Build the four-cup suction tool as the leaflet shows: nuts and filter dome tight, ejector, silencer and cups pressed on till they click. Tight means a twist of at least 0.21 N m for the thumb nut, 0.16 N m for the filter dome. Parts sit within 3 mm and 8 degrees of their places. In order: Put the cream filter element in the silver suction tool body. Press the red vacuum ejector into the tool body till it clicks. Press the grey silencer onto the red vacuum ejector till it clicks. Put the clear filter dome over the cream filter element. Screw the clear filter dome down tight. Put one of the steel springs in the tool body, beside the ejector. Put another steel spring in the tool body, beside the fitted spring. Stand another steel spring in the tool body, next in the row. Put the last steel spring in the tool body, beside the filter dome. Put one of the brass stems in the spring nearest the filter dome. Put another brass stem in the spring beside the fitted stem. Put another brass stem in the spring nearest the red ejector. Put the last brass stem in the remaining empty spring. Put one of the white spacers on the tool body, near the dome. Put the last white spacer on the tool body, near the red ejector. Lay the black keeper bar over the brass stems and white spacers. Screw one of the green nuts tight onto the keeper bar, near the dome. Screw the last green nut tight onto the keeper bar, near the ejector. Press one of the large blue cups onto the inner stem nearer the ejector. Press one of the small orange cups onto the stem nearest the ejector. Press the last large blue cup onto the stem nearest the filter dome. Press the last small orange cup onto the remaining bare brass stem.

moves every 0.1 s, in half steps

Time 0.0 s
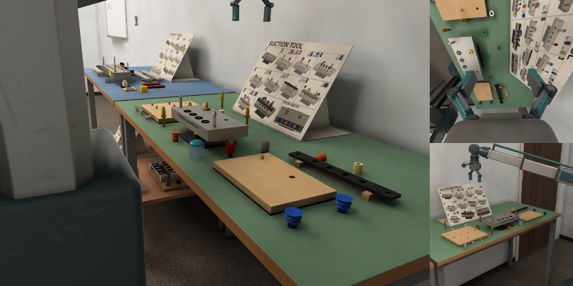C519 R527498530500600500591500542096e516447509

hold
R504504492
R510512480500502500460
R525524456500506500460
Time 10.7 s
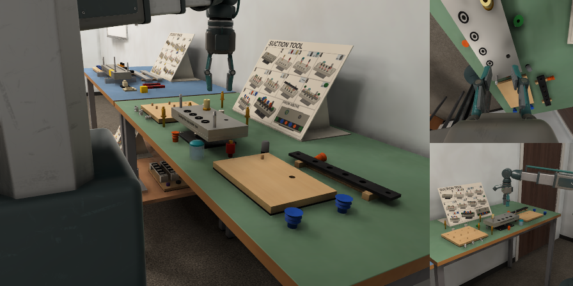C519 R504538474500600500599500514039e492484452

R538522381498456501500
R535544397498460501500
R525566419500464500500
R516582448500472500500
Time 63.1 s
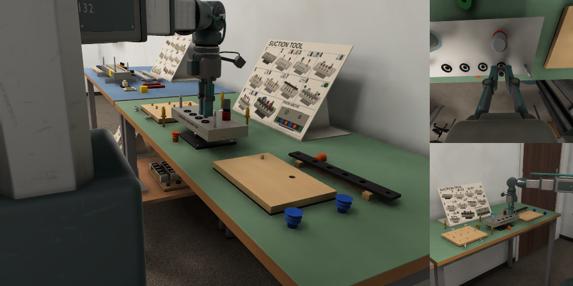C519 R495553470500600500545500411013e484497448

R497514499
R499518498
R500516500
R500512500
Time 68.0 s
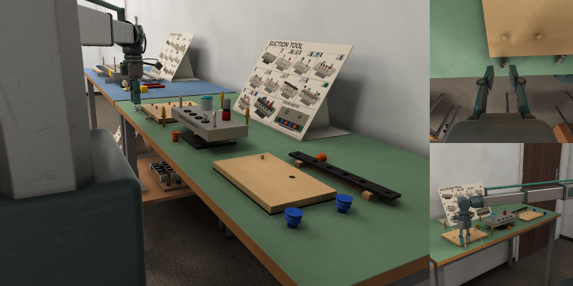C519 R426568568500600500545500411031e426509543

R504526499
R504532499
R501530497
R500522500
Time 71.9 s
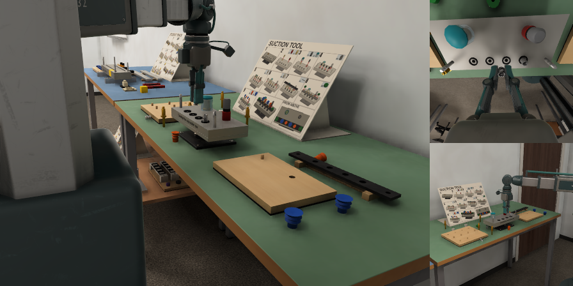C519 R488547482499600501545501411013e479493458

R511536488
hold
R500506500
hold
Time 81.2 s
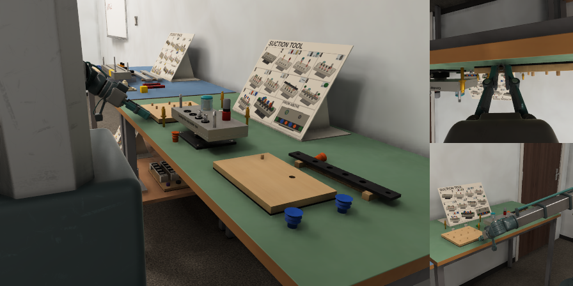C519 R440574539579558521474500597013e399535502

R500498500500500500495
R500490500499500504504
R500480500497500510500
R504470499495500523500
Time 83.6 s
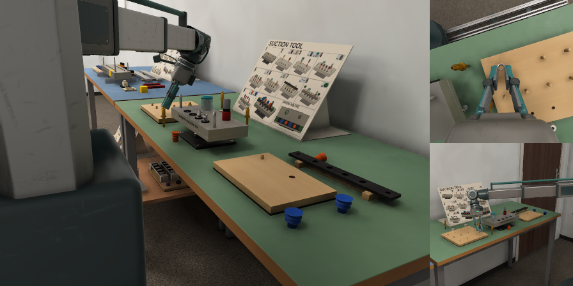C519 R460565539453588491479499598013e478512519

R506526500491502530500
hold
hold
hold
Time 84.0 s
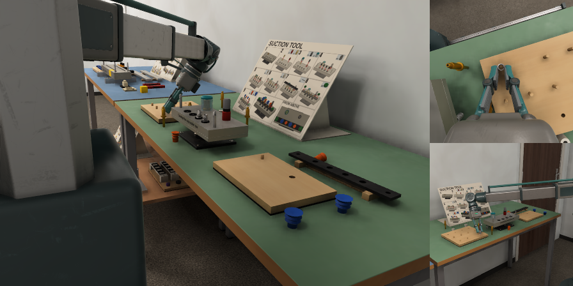C519 R460568539444582489480500598013e485519521

R500500500
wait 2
R500504500
R500508500
R500510500
R500510500
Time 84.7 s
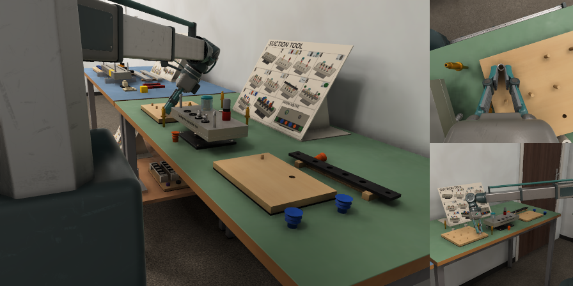C519 R460569539444582489480500598013e485519521

hold
hold
R500504500500500500514
hold
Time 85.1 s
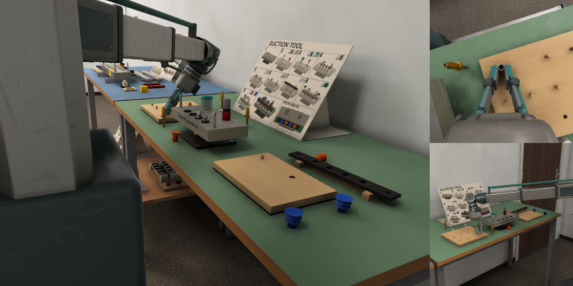C519 R460569539444582489480500598014e485520521

hold
hold
R500498500
R500490500
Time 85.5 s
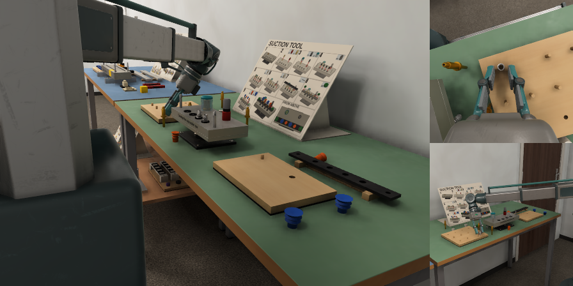C519 R460570539444582489480500598027e485520521

R500478500499502496500
R500466500493514486500
R500460500489526474500
R497456499485538463500
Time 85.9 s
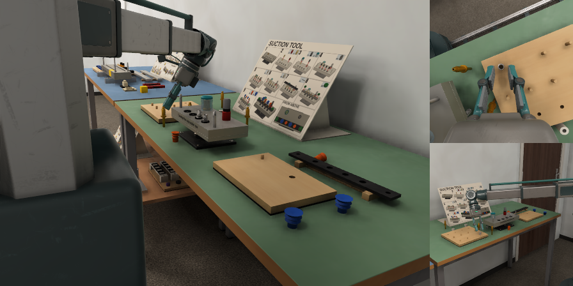C519 R460564539451587490490506599027e482514521

R496456499486544458500
R493456498489548455500
R490462497491550456500
R484478497495546460500
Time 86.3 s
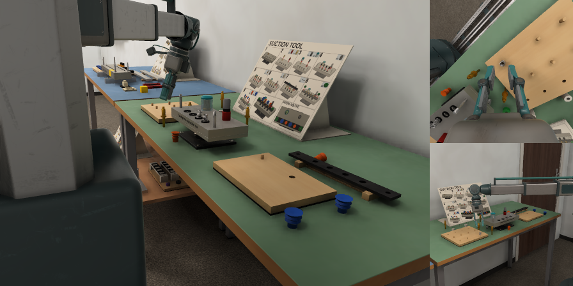C519 R459557538473596495522511597027e470502517

R484498497496544463500
R487520498498544465500
R494534500503544465504
R496534499503536472500
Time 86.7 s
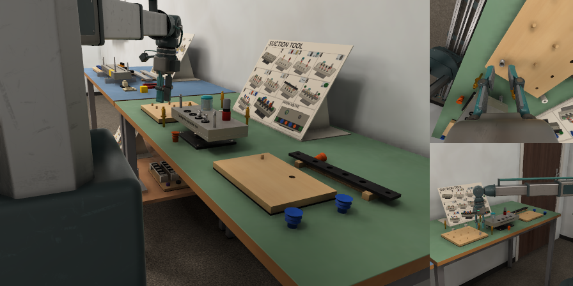C519 R457560538494600499548504587027e458502514

R500528500504524480500
R500516500
hold
R500502500
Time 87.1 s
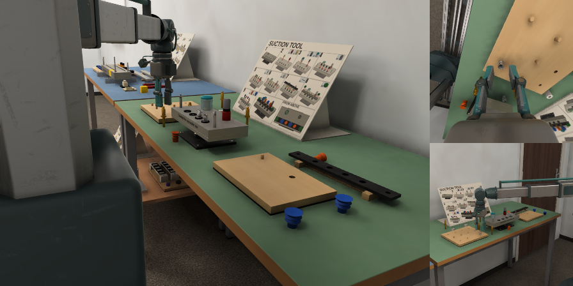C519 R457563538500600500555500584031e453505513

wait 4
R500506500
R499514498
R497524499500502500500
R498530501
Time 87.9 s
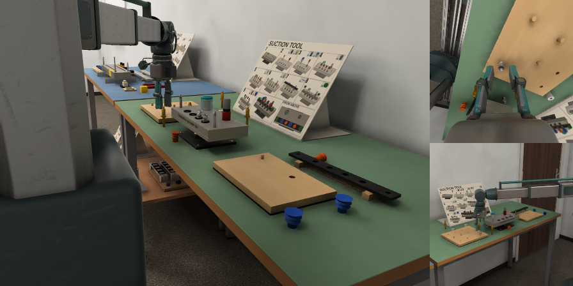C519 R457564538500600500555500584031e453507513

R500528500
R500522500
hold
hold
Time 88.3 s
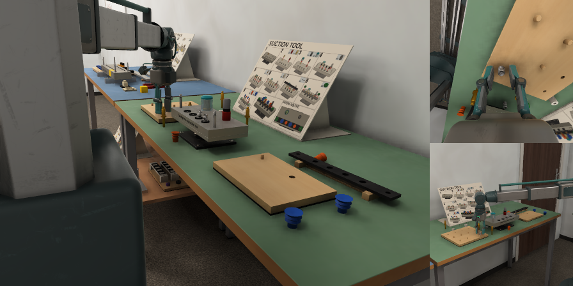C519 R457569538500600500556500583031e453510513

hold
R500500500500500500478
hold
hold
hold
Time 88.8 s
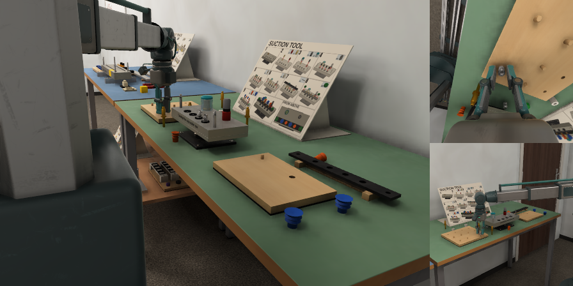C519 R457569538500600500556500583015e453510513

hold
hold
R500494500
R500480500500500500496
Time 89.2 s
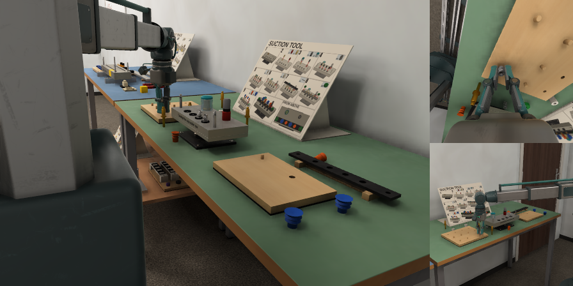C519 R457568538500600500555500583013e453510513

R504456494500502500504
R509428484
R519410468500506500500
R529404450500506500500
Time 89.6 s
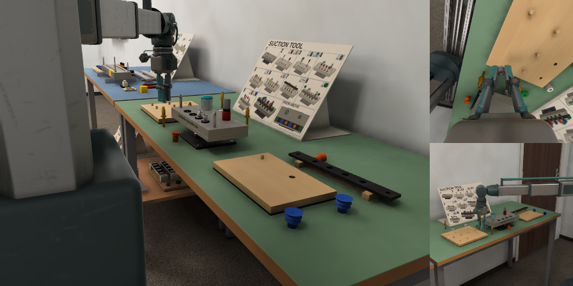C519 R459556534500600500557500582013e454501511

R540414431498508501500
R547428416498508501500
R553444408500510500500
R557458400500510500500
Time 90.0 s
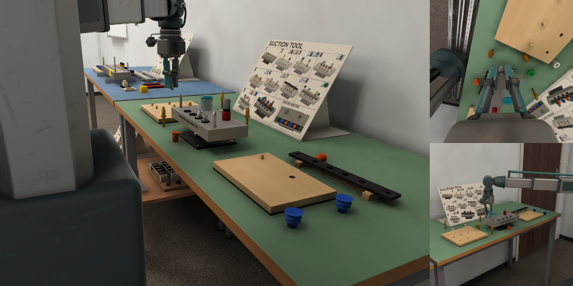C519 R467544520500600500562500579013e461489497

R560472397499508498500
R561486394497508499500
R561504394497508499500
R559520395500508500500
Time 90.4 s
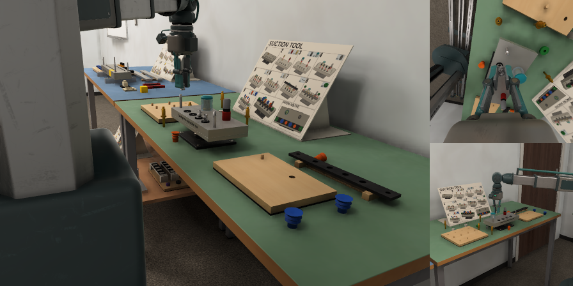C519 R478542501500600500566500576013e469486480

R553538408500508500500
R541554429500508500500
R526556453
R515548476
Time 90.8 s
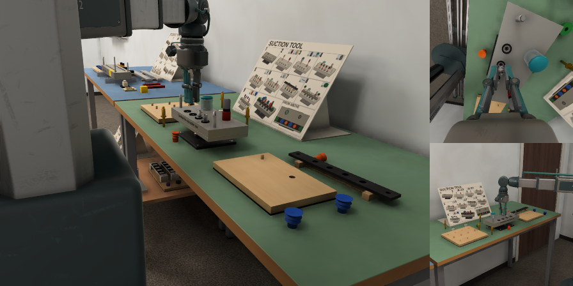C519 R485550489500600500568500573013e476493466

R505532490
hold
hold
hold
R500504500
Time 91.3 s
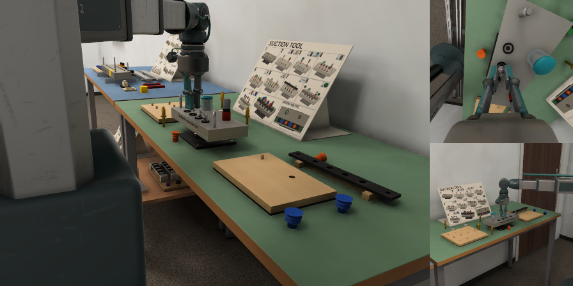C519 R485553489500600500568500573013e476496465

R500508500502500499500
R500512500
R500516500
R500514500
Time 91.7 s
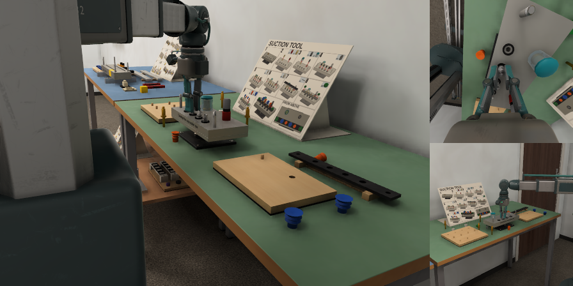C519 R485556489500600501568499573013e476498465

R500510500
hold
R500504500
hold
hold
R500500500
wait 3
R500500500500500500510
hold
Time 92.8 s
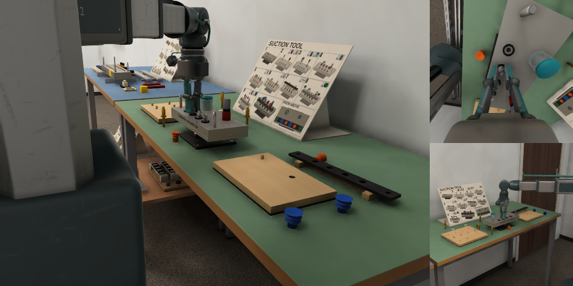C519 R485556489500600501568499573013e476499465

hold
hold
hold
hold
R500496500
